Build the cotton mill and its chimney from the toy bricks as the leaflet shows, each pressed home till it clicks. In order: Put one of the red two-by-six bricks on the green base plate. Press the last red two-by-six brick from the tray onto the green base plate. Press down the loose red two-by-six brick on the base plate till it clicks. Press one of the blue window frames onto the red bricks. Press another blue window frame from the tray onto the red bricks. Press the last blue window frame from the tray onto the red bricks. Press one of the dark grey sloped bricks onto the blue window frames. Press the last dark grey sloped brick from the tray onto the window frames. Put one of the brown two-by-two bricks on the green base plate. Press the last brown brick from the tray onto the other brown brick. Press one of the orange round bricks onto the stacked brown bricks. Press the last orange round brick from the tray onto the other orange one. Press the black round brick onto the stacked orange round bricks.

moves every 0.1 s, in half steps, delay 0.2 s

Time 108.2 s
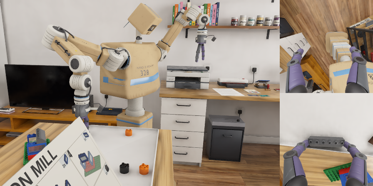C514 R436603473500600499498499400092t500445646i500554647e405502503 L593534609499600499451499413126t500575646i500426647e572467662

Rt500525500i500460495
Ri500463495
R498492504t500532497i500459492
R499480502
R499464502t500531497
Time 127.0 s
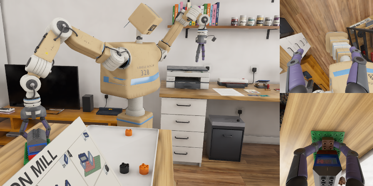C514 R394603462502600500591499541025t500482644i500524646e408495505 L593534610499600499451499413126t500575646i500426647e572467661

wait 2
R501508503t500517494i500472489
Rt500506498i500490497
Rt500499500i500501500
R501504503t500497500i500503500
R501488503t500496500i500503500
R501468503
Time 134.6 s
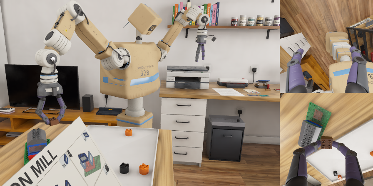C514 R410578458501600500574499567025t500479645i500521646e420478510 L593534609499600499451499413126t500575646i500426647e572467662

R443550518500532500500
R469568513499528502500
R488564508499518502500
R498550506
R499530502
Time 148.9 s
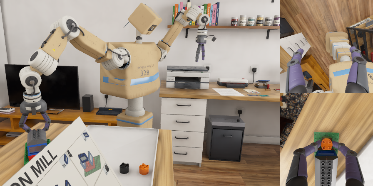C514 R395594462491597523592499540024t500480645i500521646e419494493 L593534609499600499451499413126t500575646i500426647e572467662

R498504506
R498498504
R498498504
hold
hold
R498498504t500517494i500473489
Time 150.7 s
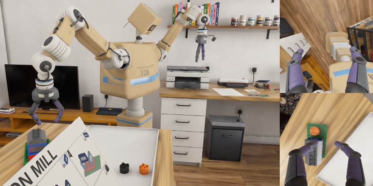C514 R414581459493598519588497547047t500468646i500531646e425483498 L593534609499600499451499413126t500575646i500426647e572467662

R605502481491484490500
R604502478494484489500
R604502474493484491500
R602502468491484490500
R602504462491484490500
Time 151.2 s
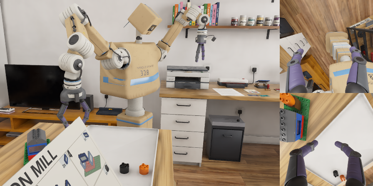C514 R442582453498599512580494559046t500468646i500531646e429482495 L593534609499600499451499413126t500575646i500426647e572467662

R598506456490484492500
R595506453490484492500
R590504449490484492500
R588502445490484492500
R590502440488484493500
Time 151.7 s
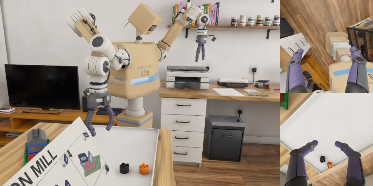C514 R468584441503600505570494571046t500468646i500531646e440487485 L593534609499600499451499413126t500575646i500426647e572467662

R589502435488482493500
R586504434488482493500
R581508434488484493500
R578510437490488494500
R571512443492490494500
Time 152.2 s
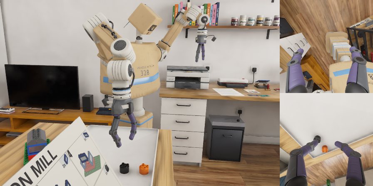C514 R491586424508600498559497581046t500468646i500531646e459493477 L593534609499600499451499413126t500575646i500426647e572467662

R554518458
R532522474
R514520488
R503512497
R499504502
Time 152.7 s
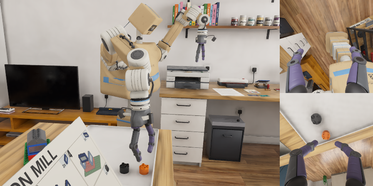C514 R503591414510599495555498584046t500468646i500531646e473503474 L593534609499600499451499413126t500575646i500426647e572467662

hold
hold
hold
R494508504
R491522507
R492534508
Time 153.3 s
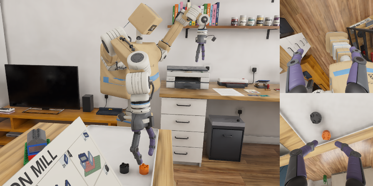C514 R503593414511599494555499584046t500468646i500531646e472504473 L593534609499600499451499413126t500575646i500426647e572467662

R495536507
R498530504
R500522504
R498510504
hold
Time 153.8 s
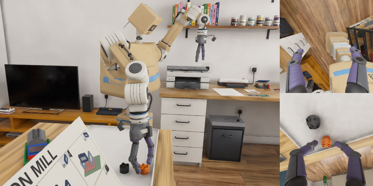C514 R502602415510599495555499584046t500468646i500531646e472509472 L593534609499600499451499413126t500575646i500426647e572467662

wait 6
Rt500506500i500496501
hold
Ri500496500
Rt500506500i500495500
Rt500506500i500494500
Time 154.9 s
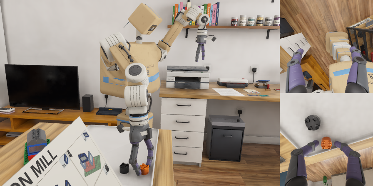C514 R502603415511599494555499584039t500473646i500529647e472509472 L593534609499600499451499413126t500575646i500426647e572467662

Rt500506500i500495500
Rt500506500i500495500
Rt500505498i500493498
R500496504t500514494i500479492
Rt500522489i500466484
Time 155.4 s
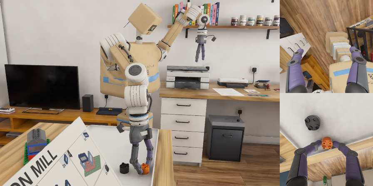C514 R502603415511599494555499584028t500480647i500524647e472509472 L593534609499600499451499413126t500575646i500426647e572467662

R498488504t500524489i500464482
R498476504i500464482
R498462504
R498450504
R498446504i500464483
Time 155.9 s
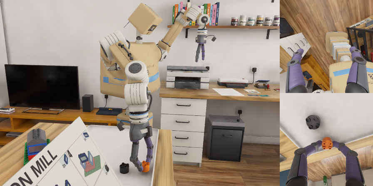C514 R502599415511599494555499583025t500481645i500523646e471506472 L593534609499600499451499413126t500575646i500426647e572467662

R498452504
R498466504
R498482504
hold
hold
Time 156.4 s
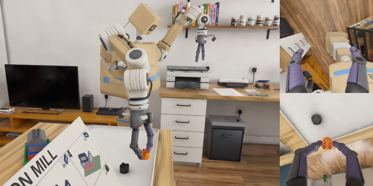C514 R502590415511599494555499584025t500481645i500523646e471501474 L593534609499600499451499413126t500575646i500426647e572467662

R483494515
R466492529
R447488545
R431488556499504502500
R421488565499508502500e416464526
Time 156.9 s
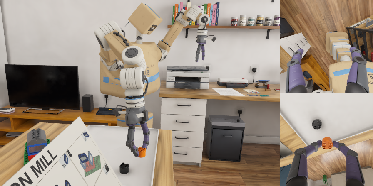C514 R496589420511599494555499584025t500481645i500523646e462497476 L593534609499600499451499413126t500575646i500426647e572467662

R417486570502512501500e412468531
R412486572502516501500e409474536
R410488571502518501500e413478542
R406490570502520501500
R407488563504520502500
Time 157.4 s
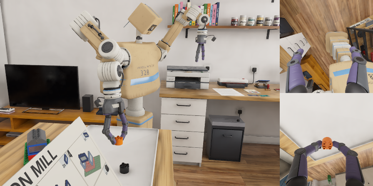C514 R474586436510599492564499577025t500481645i500523646e437489485 L593534609499600499451499413126t500575646i500426647e572467662

R405488558504518502500
R402486553502518501500
R400486548502518501500
R396486543502518501500
R393486538502518501500
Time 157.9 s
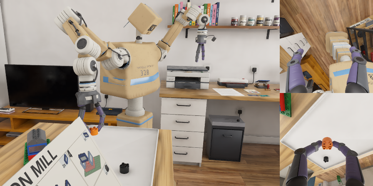C514 R450584450509599492576498565025t500481645i500523646e420484501 L593534609499600499451499413126t500575646i500426647e572467662

R396488533500518500500
R393488529501518503500
R390488526501520503500
R393490523500518500500
R393492523500518500500
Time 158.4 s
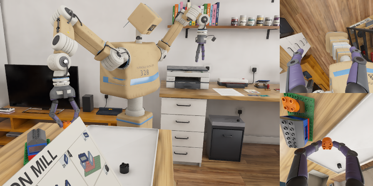C514 R422582458508599491586498552025t500481645i500523646e412482515 L593534609499600499451499413126t500575646i500426647e572467662

R398496521500514500500
R405500519499512502500
R427510515
R455518510
R478518506
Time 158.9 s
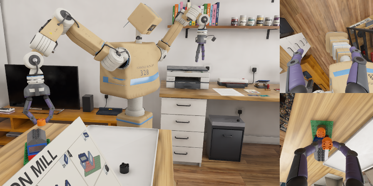C514 R397582462507599490591498541025t500481645i500523646e407484520 L593534609499600499451499413126t500575646i500426647e572467662

R492512503
R500504504
R500500504
hold
hold
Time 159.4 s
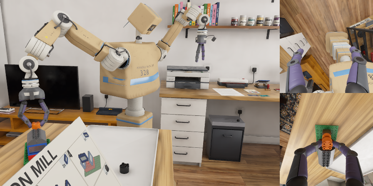C514 R394586463507599490591498541025t500481645i500523646e406486519 L593534609499600499451499413126t500575646i500426647e572467662

hold
hold
hold
R500498500
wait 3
R498504504
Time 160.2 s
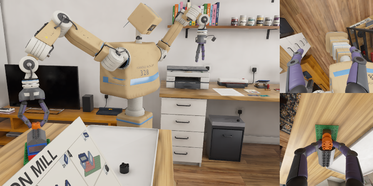C514 R394586462507599490591498541025t500481645i500523646e406487519 L593534609499600499451499413126t500575646i500426647e572467662

R499510502501500498500
R501508503
hold
R502498501
R499498497
R496498498
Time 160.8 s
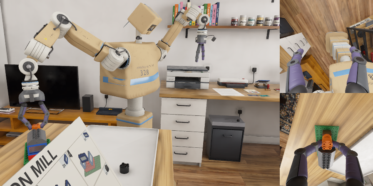C514 R394588462507599490591497541025t500481645i500523646e405488518 L593534609499600499451499413126t500575646i500426647e572467662

R493500501
R494500508
R499500513
R505500509
R510500502
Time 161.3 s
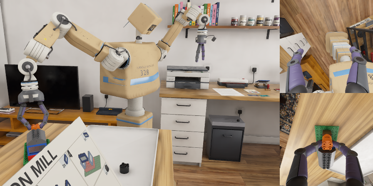C514 R393588462507599490591497542025t500481645i500523646e405488519 L593534609499600499451499413126t500575646i500426647e572467662

R506500496
R500502494
R497506497
R497510503
R496512505
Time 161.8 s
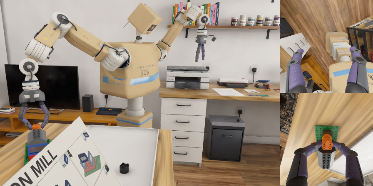C514 R394588462507599490591497541024t500482645i500523646e405488518 L593534609499600499451499413126t500575646i500426647e572467661

R496512505
R498512506
R498510504
R497504503
R496498505
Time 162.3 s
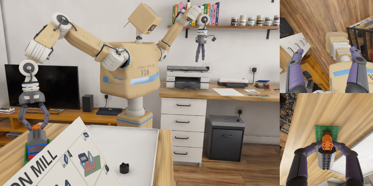C514 R394589462507599490591498542024t500482645i500523646e405489518 L593534610499600499451499413126t500575646i500426647e572467662

hold
hold
hold
R498498504t500517493i500472488
Rt500506498i500490497
R498496504t500499500i500501500
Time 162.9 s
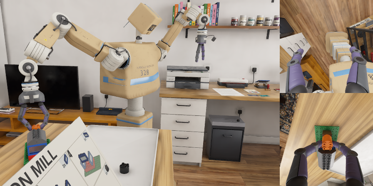C514 R394589462507599490591497542025t500481645i500523646e405488518 L593534609499600499451499413126t500575646i500426647e572467662

R498492504t500497500i500503500
R498478504t500495500i500504500
R504460500t500488500i500509500
R524446490500502500500
R546442478502506501500t500493500i500504500
R574460463502514501500
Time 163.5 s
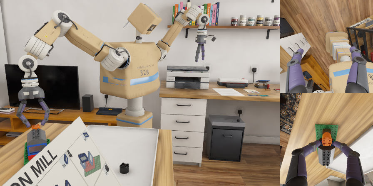C514 R396582461507599490591498541044t500470646i500531646e407484519 L593534609499600499451499413126t500575646i500426647e572467662

R593480454500520500500
R600498451500524500500
R598504452500524500500
R600508451500526500500
R602508451500526500500
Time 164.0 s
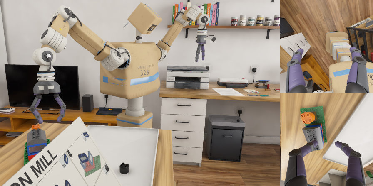C514 R418578449504599490597499525047t500468646i500532646e414482510 L593534609499600499451499413126t500575646i500426647e572467662

R600508452498526499500e544516436
R600508451498526499500
R600508451498524499500
R600508451498524499500
R601510449498526499500
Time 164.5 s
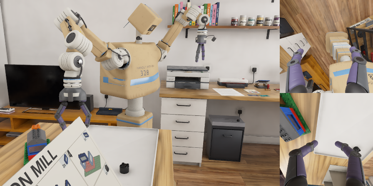C514 R444580436501599490600499502047t500468646i500532646e425487494 L593534609499600499451499413126t500575646i500426647e572467662

R597512449498526499500
R599512448498526499500
R600512451498524499500
R597514454496520498500
R588518459496516498500
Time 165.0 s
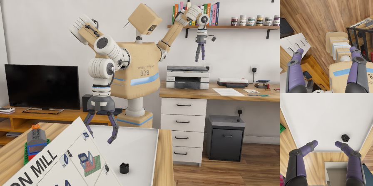C514 R469584422498599490598500478047t500468646i500532646e448494478 L593534609500600499451499413126t500575646i500426647e572467662

R569524470
R544526482498502499500
R521520491
R507512499
R501504503
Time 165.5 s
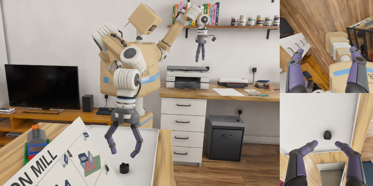C514 R485591414496599489596500470047t500468646i500532646e465501474 L593534609499600499451499413126t500575646i500426647e572467662

hold
R498496504498500499500
hold
hold
hold
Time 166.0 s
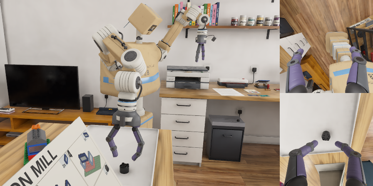C514 R485592414497599488596499471047t500468646i500532646e465502473 L593534609499600499451499413126t500575646i500426647e572467662

R499496502
R499498502
R498506504500504500500
R498518506500510500500
R498530506500510500500
R498536504500506500500
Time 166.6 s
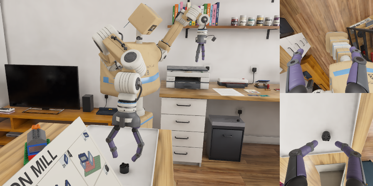C514 R485595414497599489595500468047t500468646i500532646e465503473 L593534609499600499451499413126t500575646i500426647e572467662

R498532504
R500524504
R500512504
R498502504498502499500
hold
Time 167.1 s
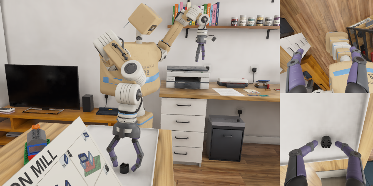C514 R485602414496599489594500465047t500468646i500532646e466508472 L593534609499600499451499413126t500575646i500426647e572467662

hold
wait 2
Rt500504500i500495500
hold
Rt500504500
Rt500504500i500496500
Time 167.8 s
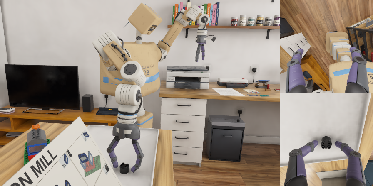C514 R485603414496599489593499464042t500471646i500529646e465508471 L593534609499600499451499413126t500575646i500426647e572467662

Rt500504500i500496500
Rt500504500i500496500
Rt500504500i500496500
Rt500504500i500496500
Rt500504500i500496500
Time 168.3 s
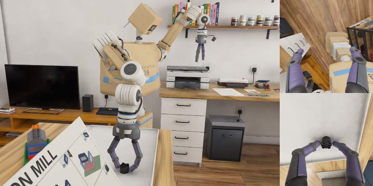C514 R485603414496599489593499464030t500477646i500524646e465508472 L593534609499600499451499413126t500575646i500426647e572467662

Rt500503499i500494498
Rt500512496i500480493
Rt500521491i500468485
R498490504t500523489i500466483
R498478504t500525489i500466483
R500462504
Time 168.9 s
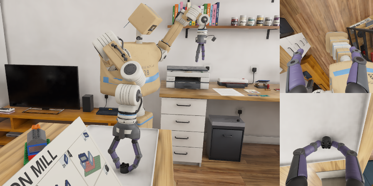C514 R485602414496599489593499464025t500479645i500521646e465507472 L593534609499600499451499413126t500575646i500426647e572467662

R500448504
R501444503t500523490
R499452502
R497466503
R498482504
